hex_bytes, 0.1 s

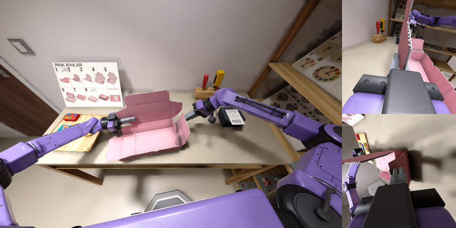R 86 485 382, -71 71 1, 70 70 14, 4. L -204 487 381, 98 -4 21, 22 1 -98, 7. Base. Camera 616, 0 77 64, 100 0 0

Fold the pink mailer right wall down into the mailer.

7F37C28297F57FE7FFEB1800800800800800800FEA800800800
